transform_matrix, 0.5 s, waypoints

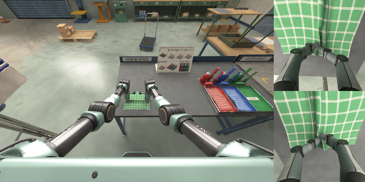R 603 -98 18, 2 1 -100, 100 -2 2, 6, tips 0 -6 144, 12 8 146, -12 26 148. L 605 91 18, 1 -1 -100, -100 1 -1, 6, tips 0 6 144, 12 -8 146, -12 -26 147. Base. Head 0 52. Camera 130 0 775, 61 0 -79, 0 -100 0
right matrix: 0.015 1.000 0.017 0.603 1.000 -0.015 0.009 -0.098 0.010 0.017 -1.000 0.018; gripper: 0.006; thumb: 0.000 -0.006 0.144; index: 0.012 0.008 0.146; middle: -0.012 0.026 0.148
left matrix: -0.014 -1.000 0.013 0.605 -1.000 0.014 -0.011 0.091 0.011 -0.013 -1.000 0.018; gripper: 0.006; thumb: 0.000 0.006 0.144; index: 0.012 -0.008 0.146; middle: -0.012 -0.026 0.147
base: 0.000 0.000 0.000
head: -0.001 0.908

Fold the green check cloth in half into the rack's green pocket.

right matrix: 0.015 1.000 0.000 0.598 1.000 -0.015 0.012 -0.098 0.012 0.000 -1.000 0.017; gripper: 0.000; index: 0.012 0.004 0.144; middle: -0.012 0.010 0.146
left matrix: -0.013 -1.000 0.001 0.602 -1.000 0.013 -0.012 0.090 0.012 -0.001 -1.000 0.017; gripper: 0.000; thumb: 0.000 0.005 0.143; index: 0.012 -0.004 0.145; middle: -0.012 -0.008 0.145
head: -0.001 0.910
